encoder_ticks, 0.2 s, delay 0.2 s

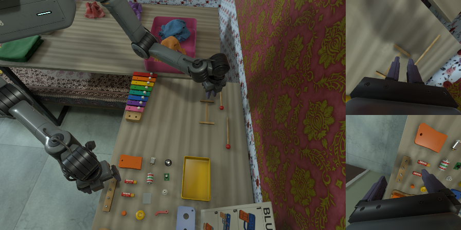R joints 28 -15 -26 66 1 -97 28, 533 31 905, 0 0 -100, 0 100 0, 94. L joints 0 19 29 89 43 -105 -77, 320 593 879, -10 6 -99, 6 100 5, 23. Torso joints 529. Base. Camera 799 183 1618, -50 22 -84, 41 91 0
2367,1879,1752,2798,2064,941,2370,94,2051,2261,2375,3057,2540,850,1177,23,529,0,0,2048

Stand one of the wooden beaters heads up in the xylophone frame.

2368,1879,1752,2796,2064,941,2370,94,2099,2309,2345,2934,2448,884,1113,23,529,0,0,2048
